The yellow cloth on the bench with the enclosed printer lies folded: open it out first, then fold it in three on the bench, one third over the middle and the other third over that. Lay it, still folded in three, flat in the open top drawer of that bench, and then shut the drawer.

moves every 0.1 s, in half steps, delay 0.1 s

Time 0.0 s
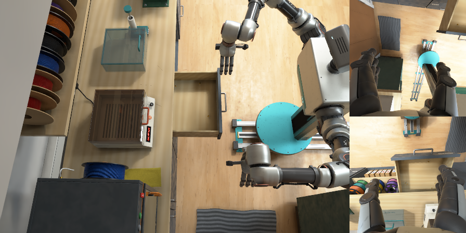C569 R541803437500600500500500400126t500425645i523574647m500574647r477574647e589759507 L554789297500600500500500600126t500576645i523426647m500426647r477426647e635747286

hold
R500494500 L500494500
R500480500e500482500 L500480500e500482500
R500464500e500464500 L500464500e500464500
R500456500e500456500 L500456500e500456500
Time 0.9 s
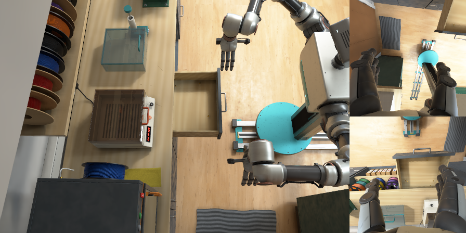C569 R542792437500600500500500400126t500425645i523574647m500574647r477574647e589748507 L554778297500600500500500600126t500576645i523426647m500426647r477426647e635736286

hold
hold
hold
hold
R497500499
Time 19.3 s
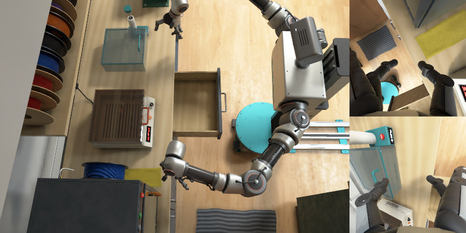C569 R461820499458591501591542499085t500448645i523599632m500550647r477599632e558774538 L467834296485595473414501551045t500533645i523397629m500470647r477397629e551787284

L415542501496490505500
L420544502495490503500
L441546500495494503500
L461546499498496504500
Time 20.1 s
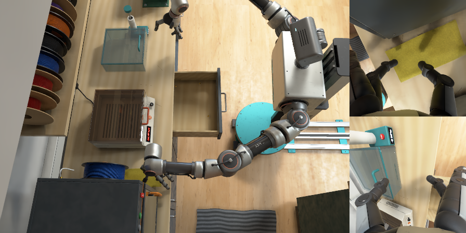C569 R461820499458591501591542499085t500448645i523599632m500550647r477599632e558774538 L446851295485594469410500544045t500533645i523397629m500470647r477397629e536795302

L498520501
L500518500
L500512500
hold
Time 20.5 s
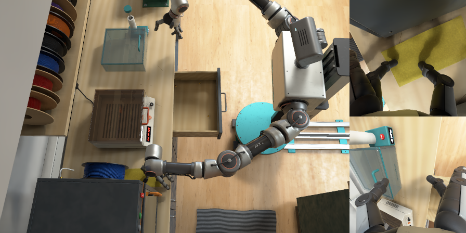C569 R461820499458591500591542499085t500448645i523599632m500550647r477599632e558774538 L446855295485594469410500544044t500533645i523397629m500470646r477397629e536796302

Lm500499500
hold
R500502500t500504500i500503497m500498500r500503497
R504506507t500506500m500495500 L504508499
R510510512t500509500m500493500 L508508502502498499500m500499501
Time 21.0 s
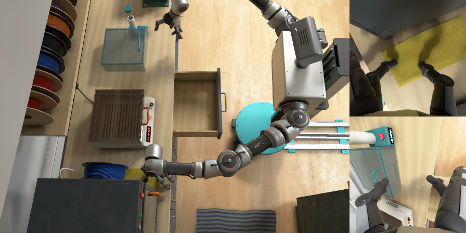C569 R461820499458591500591542499083t500449645i523599632m500549647r477599632e558774539 L446855296485594469410500544045t500532645i523397629m500470646r477397629e537796301

R513512513t500510500m500488500 L516508518505486497500
R513512513t500508500i500504496m500488500 L523508535511474495500
R513512516t500506500m500488500r500504496 L523508542514466496500m500497501
R511512514t500505500m500488500 L520508542514462496500
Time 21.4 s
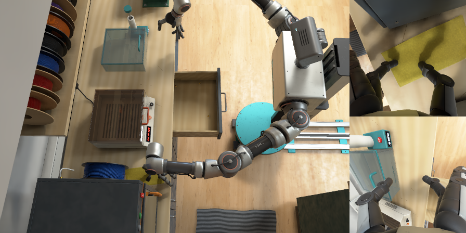C569 R464823502458591501591542499061t500458645i523598633m500537647r477598633e561775543 L449855301490595472405499532044t500533645i523397629m500471646r477397629e536796301

R507508507t500510500m500495500 L516508540512460497500
R501504502t500512500m500495500 L513508535512458497500t500499501m500496502
Rt500503499m500495499 L512508530512456500500
Rt500512497i500502498m500477494r500502498 L511508531512456500500m500496502
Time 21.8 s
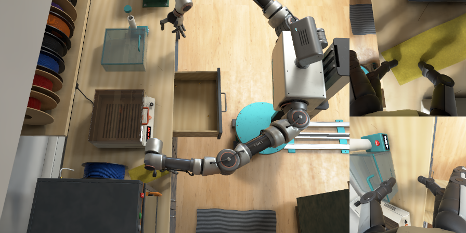C569 R466824504458591500591542499044t500467645i523598633m500529647r477598633e562776544 L453855309499598479400499502044t500532645i523397629m500471646r477397629e535797304

Rt500504500i500504496m500498500r500504496 L511508528510456501500t500499500
Rt500512497i500503497m500487496r500503497 L510510527510456501500m500495502
Rt500500501i500502498m500509503r500502498 L509510525508454502500
Rm500507502 L509510525509454503500
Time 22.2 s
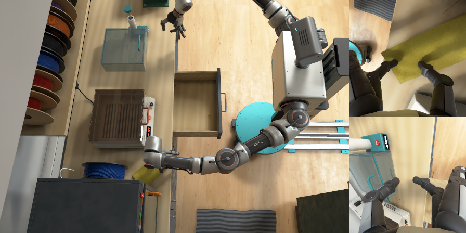C569 R466824504458591500591542499025t500475644i523597634m500517644r477597634e562776544 L456855315503599486405499469044t500532645i523397629m500471647r477397629e534798305

L509510525509456503500
Ri500504497r500504497 L506510524508456505500m500494501
L505510526508456505500
L502510525506456506500t500500499m500493501
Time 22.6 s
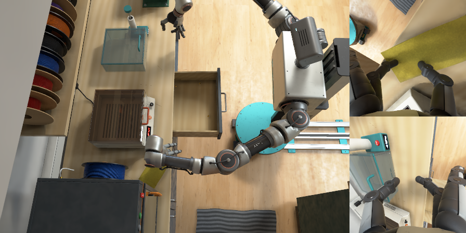C569 R466824504458591500591542499035t500473645i523596635m500525647r477596635e562776544 L457855320504600493420499440043t500532645i523397629m500471646r477397629e535799303

Ri500504496r500504496 L501510528506458506500
Ri500504496r500504496 L500510533506462506500
L499508543506468506500e500500500
L501508557504474507500
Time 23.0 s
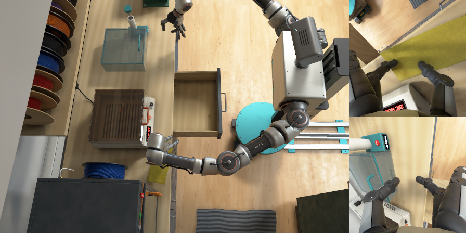C569 R466824504458591500591542499036t500472645i523599633m500526647r477599633e562776544 L458855327501600499441499419044t500532645i523397629m500470646r477397629e536800302

L502508573505482508500m500494502
L501510583505490508500m500494502
L499510591505496508500
L501510597505500508500m500493502
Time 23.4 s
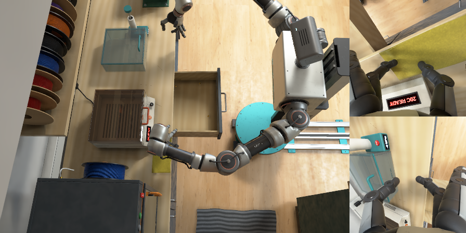C569 R466824504458591501591542499036t500472645i523599633m500526647r477599633e562775544 L458855343495600503451500413044t500532644i523397629m500470646r477397629e534800305

L502510599504500509500
L502510599504500509500
L500510600505500508500
L500510600504500507500
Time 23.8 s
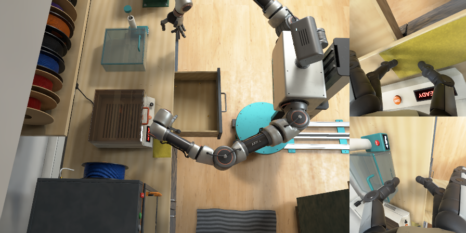C569 R466824504458591501591542499036t500472645i523599633m500526647r477599633e562775544 L459855364488599506451500413044t500532644i523397629m500470646r477397629e531801312

L500510600503500508500m500492503
L500510600504500509500t500500501
L498510599505500511500
L498510599504502509500
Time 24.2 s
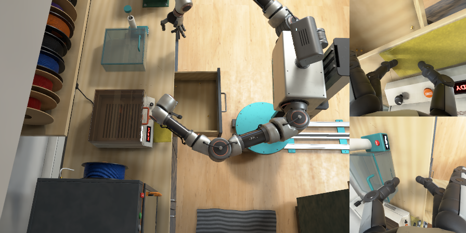C569 R466824504458591501591542499036t500472645i523599633m500526647r477599633e562775544 L459855385482598510452500413044t500532645i523397629m500470647r477397629e527801322

L498512599504502509500
L498512599504500509500m500492502
L498512599504500509500
L497512602504500509500t500500499m500492501
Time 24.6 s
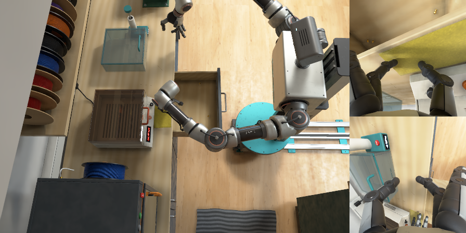C569 R466824504458591501591542499036t500472645i523599633m500526647r477599633e562775544 L458855406476596514451500413045t500532645i523397629m500470647r477397629e523802335

L499512601504500509500m500492501
L498512599504500509500
L498512592504500509500
L498512585503500508500
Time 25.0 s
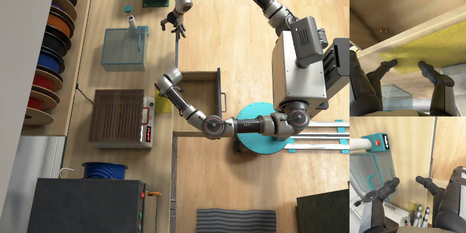C569 R466824504458591501591542499036t500472645i523599633m500526647r477599633e562775544 L458855427470594517451500413045t500532644i523397629m500469647r477397629e522802351

L500512569t500499500
L499512558
L499512553
L499508550t500499501
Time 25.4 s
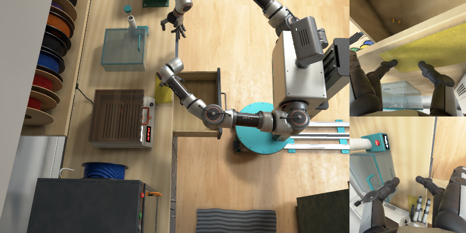C569 R466824503458591501591542499036t500472645i523599633m500526647r477599633e562775544 L458855441468593518451500413045t500533644i523397629m500470647r477397629e523802363

L499490532498502501500
L501470509497508499500
L509460485490534495500m500499500
L517462467480560491500m500505499
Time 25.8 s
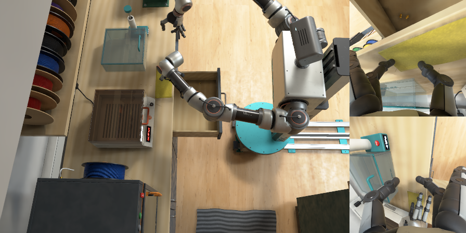C569 R465824504458591500591542499036t500472645i523599633m500526647r477599633e562775544 L458851446469593518446499416051t500532645i523397629m500463648r477397629e523799366

L522468460475578487500m500507499
L525472458471586485500t500501500
L526474459470588484500m500503499
L527476461471590485500
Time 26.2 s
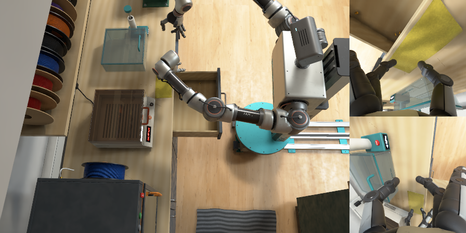C569 R465824504458591501591542499036t500472645i523599633m500526647r477599633e562775544 L464844437488598513408493461045t500532645i523397629m500469647r477397629e524795367

L524480463473592491500
L518486465477592498500
L510494467482594502500
L506500470485596507500
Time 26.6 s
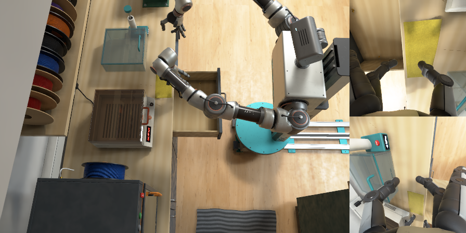C569 R465824504458591500591542499036t500472645i523599633m500526647r477599633e562775544 L468840429496600499405496530045t500532645i523397629m500469646r477397629e524791366

L506502472489598509500
L505502471492598510500
L503502472492596510500
L505504471490596511500
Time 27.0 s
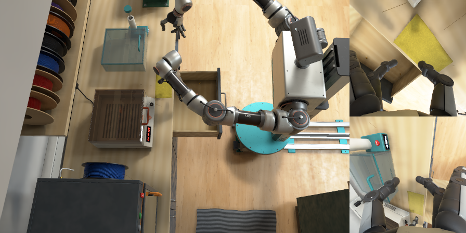C569 R465824504458591500591542499036t500472645i523599633m500526647r477599633e562775544 L469841423487599498450495587045t500532645i523397629m500469646r477397629e523791354

L505504471490598511500
L504502473492590510500
L502502484496556505500
hold
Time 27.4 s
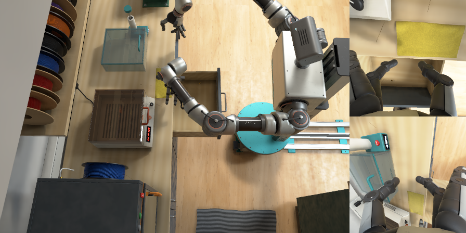C569 R465824503458591501591542499036t500472645i523599633m500526647r477599633e562775544 L470841417479598504518500598045t500532645i523397629m500469646r477397629e523791343

hold
hold
R509506480499500503500 L491520504498496501500
R516514459501500504500 L483540506497492499500
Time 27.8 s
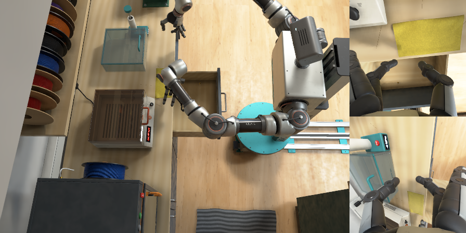C569 R466824503458591500591542499036t500472645i523599633m500526647r477599633e562775544 L470842417479598504519500598045t500532645i523397629m500469646r477397629e523792344

R518516450501500504500 L479548509497490499500
R518516450501500504500 L479546509498490501500
R519516452499500506500 L487536506498494501500
R519516452 L495524503
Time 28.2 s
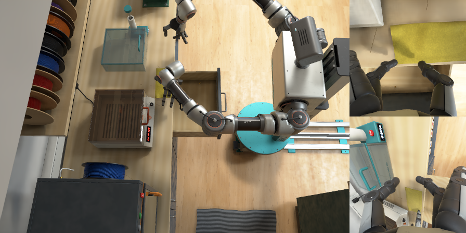C569 R469828493454589501589546499036t500472645i523599633m500526647r477599633e561775543 L465852419479598500512502599045t500532645i523397629m500469646r477397629e522796349

R521516451499500503500 L498520501
R518516450501500504500 L499518498
R518516450501500504500
R516518451501500504500 L499510498t500498500m500502500
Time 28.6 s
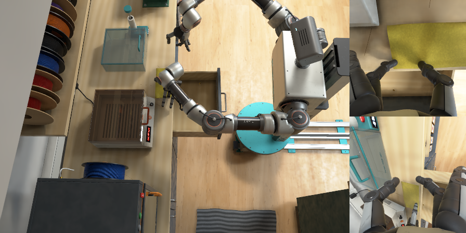C569 R474831482451587501587549499036t500472645i523599633m500526647r477599633e559774540 L465855419479598501512502599045t500532645i523397629m500469646r477397629e522798349

R516518451501500504500 L499510503t500491498i500502502m500512497r500502502
R518518450498500504500e487492480 Lt500482495i500506505m500526492r500506505
R516516451498500504500e488488477 L499510503t500471490m500540482
R516514454501500504500e485492477 L499508503t500468487i500506505m500539478r500506505
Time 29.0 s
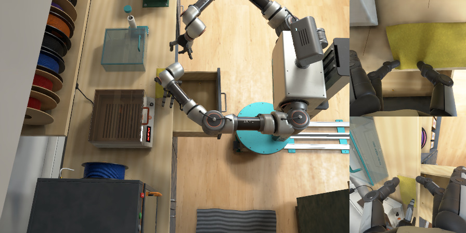C569 R477835471448585501585552498036t500472645i523599633m500526647r477599633e556773536 L465855420479598501512502599020t500523643i523400632m500486642r477400632e522798349

R510508472 L499504503t500476491i500506505m500525487r500506505
R503502491 L501502504t500483494i500506504m500515494r500506504
L502502506t500489498i500502501m500509499r500502501
L499504506t500508505i500493494m500484509r500493494
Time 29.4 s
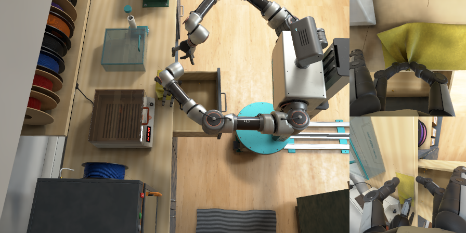C569 R479836466447585501584553498036t500472645i523599633m500526647r477599633e555772534 L465856420479598500512502599000t500512641i523408637m500496638r477408637e522798351

L499504506t500510504i500489491m500481509r500489491
L499506506t500508504m500483508
L500506507t500509504m500491504
Lt500503503m500497503
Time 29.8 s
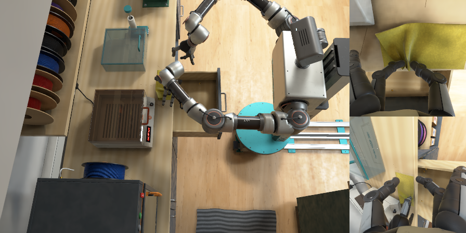C569 R479836466447585501585553498036t500472645i523599633m500526647r477599633e555772534 L465855421479598500512502599012t500515643i523398630m500485646r477398630e522798352

L499508506t500497500i500500501m500507498r500500501
L499510506t500483493i500504504m500527487r500504504
L500510507t500473485i500506505m500542473r500506505
L501508504t500472483i500508506m500538472r500508506
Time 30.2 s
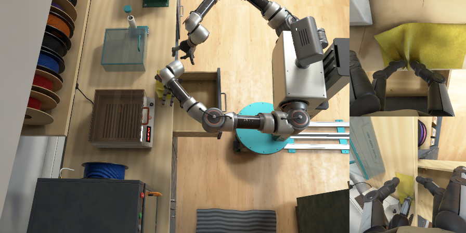C569 R479836466447585501585553498036t500472645i523599633m500526647r477599633e555772534 L466855423479598500512502599000t500511643i523399631m500494643r477399631e522798353

L501506504i500507505m500536474r500507505
L501506504t500475485i500507505r500507505
Lt500475485i500507504r500507504
L499506503i500507504r500507504
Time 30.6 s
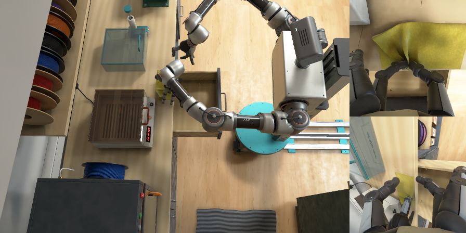C569 R479836466447585501585553498036t500472645i523599633m500526647r477599633e555772534 L466855423479598500512502599000t500510642i523408637m500494643r477408637e522798353

Li500507504r500507504
Li500507504r500507504
Li500506503r500506503
Li500506503r500506503
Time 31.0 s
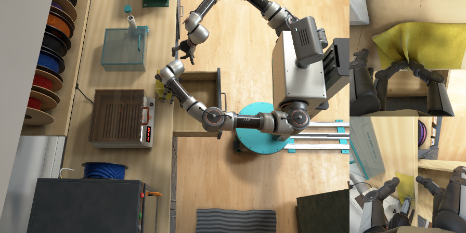C569 R479836466447585501585553498036t500472645i523599633m500526647r477599633e555772534 L466855423479598500512502599000t500510642i523416642m500494643r477416642e522798353

Li500505503r500505503
hold
hold
hold
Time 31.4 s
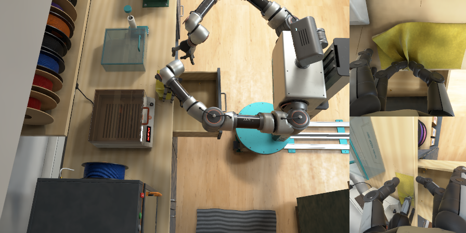C569 R479836466447585501585553498036t500472645i523599633m500526647r477599633e555772534 L466855423479598500512502599000t500510642i523422645m500494643r477421645e522798353

R497502499
hold
hold
R498502501
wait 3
L499494503
L499480503
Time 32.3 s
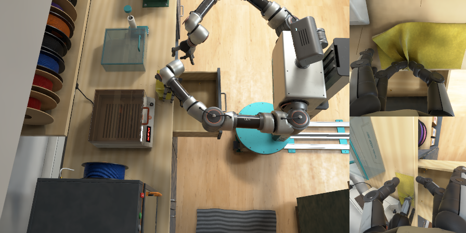C569 R479836466447585501585553498036t500472645i523599633m500526647r477599633e555772534 L466855424479598500512503599000t500510642i523422645m500494643r477421645e522798354

R499498498498500501500 L499468503500498500500r500501500
R501494494499502506500t500498500m500502500 L498460501500494500500t500479489i500501500m500530481r500501500
R502492489497504509500 L494448499501488502500t500484493i500503501m500523488r500503501
R502488484496504512500t500498500m500502500 L491438494503482501500t500490496m500515493r500504501
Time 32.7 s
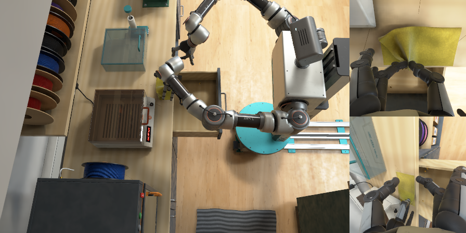C569 R479835465444583500583556496038t500471645i523599633m500527647r477599633e555772534 L465846424479598499507502600000t500510643i523423646m500494643r477423645e522793355

R501486483497506514500t500498500m500502500 L490434492502480499500r500502501
R500484481495506515500t500498500m500502500 L488430493502480499500t500489495i500500499m500516492r500499500
R500484478494506513500t500497500m500502500 L489428498501484502500i500499499
R500482478496506512500m500502500 L491428501501490504500i500498499r500498499
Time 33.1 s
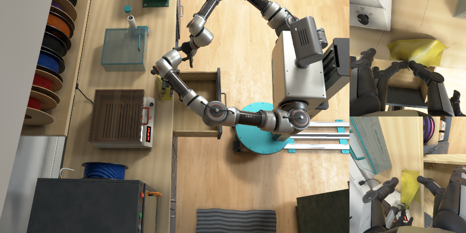C569 R479832461435576500576564491042t500470645i523599633m500529647r477599633e554770532 L462831422479598498493500600000t500510643i523425646m500493644r477424646e524785357

R499482477497506509500 L493426504501498504500
R498482475495506508500t500498500m500502500 L494424506500504507500
R497482473496506505500 L495424508498510508500
R497480473495506503500m500502500e492486477 L496422512498512508500
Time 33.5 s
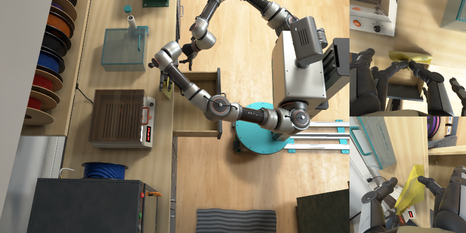C569 R478828455431572501572568485046t500468645i523599633m500531647r477599633e552768528 L461815424474597498495500600000t500510643i523423645m500493644r477423645e526776361

R497478473496504505500t500499500e495484477 L496422512501510509500
R497480473496504505500e494488480 L495428510501510509500
R498490482e494494487 L497456507
L498486501
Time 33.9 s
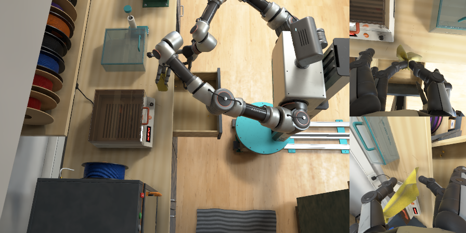C569 R478824450429571501569570481047t500467645i523599633m500532647r477599633e551765524 L460800426469595501502500600000t500510643i523423645m500493644r477423645e529769365

hold
hold
L500500500
hold
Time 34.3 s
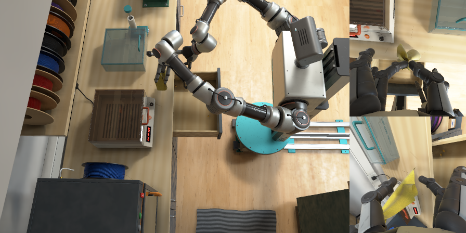C569 R477824450429571501569570481047t500467645i523599633m500532647r477599633e551765524 L460800426469595501502500600000t500510643i523423645m500493644r477423645e529769364

R501498502
R501498502
hold
hold
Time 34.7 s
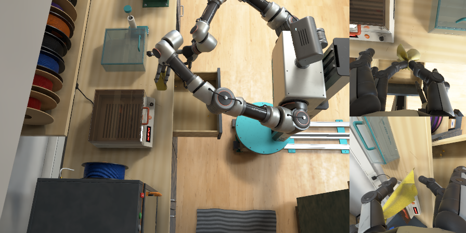C569 R478824451429571501569570481047t500467645i523599633m500532647r477599633e551765524 L460800426469595501502500600000t500510643i523423645m500493644r477423645e529769364

hold
hold
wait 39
R512504482480516506500 L500500500506482501500
R526510466460532512500 L500500500512464500500
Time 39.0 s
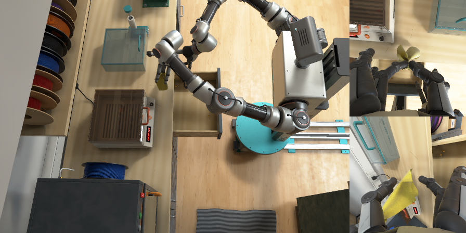C569 R479824449428569501567570474047t500467645i523599633m500532647r477599633e551766524 L460800426469595500496498600000t500510643i523423645m500493644r477423645e529769364

R530512462454538513500 L500500500514456500500t500487494m500518491
R529510460454540513500 L500500500514456500500t500484492m500523487
R529514460454540513500e479518471 L500500500514458500500t500481490m500527484
R527512461454540513500e477518465 L500500500514458500500t500478488m500531480
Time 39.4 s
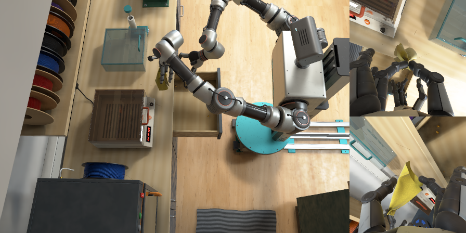C569 R485827441421562500546559434047t500467645i523599633m500532647r477599633e547770520 L460800426469595500464488593000t500510643i523423645m500494644r477423645e529769364

R520510461453538512500e475526466 L500500500514456500500t500475486m500534477
R513510461452536510500m500499500e475532469 L500498500513456498500t500473483m500537472
R505510461449536507500e475542469 L500500500513456498500
R500510460448534505500t500501500m500498500e473572472 L500500500514460500500t500473483
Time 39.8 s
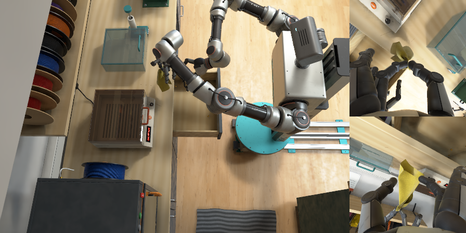C569 R488828432417556501520532407047t500467645i523599633m500532647r477599633e541777512 L460800426469595500436479574000t500510643i523423645m500494644r477423645e529769365

R497508459449534507500m500499500e471604478 L500500500508476502500
R498508463452532507500e475624473 L500500500503492501500
R499506479470520505500e485592481 Lt500475485m500535475
Lt500480489i500502501m500529482r500502501
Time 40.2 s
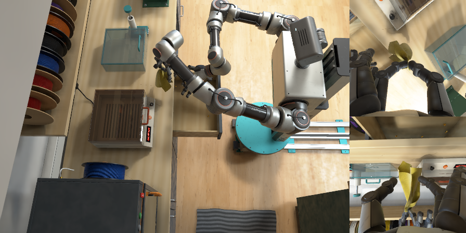C569 R487830425416554502498500400046t500467645i523599633m500531647r477599633e537799508 L460800426469595500428476565000t500510643i523423645m500494644r477423645e529769364

Lt500485493i500505502m500521489r500505502
Lt500488495i500503501m500517492r500503501
Li500500501r500501500
R500500500 Li500498499r500498499
Li500497499r500497499
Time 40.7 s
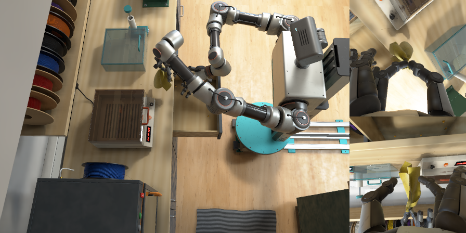C569 R487830425415553501498500400046t500467645i523599633m500531647r477599633e537800508 L460800426469595500428476566000t500510644i523424646m500493644r477426646e529769364

Lm500518491
L500500500
hold
Lt500487494
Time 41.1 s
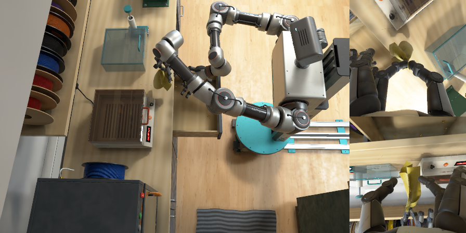C569 R487830425415553501498500400046t500467645i523599633m500531647r477599633e537800508 L460800426469595500428476566000t500510644i523423646m500493644r477423645e529769364

hold
hold
hold
Lr500499500
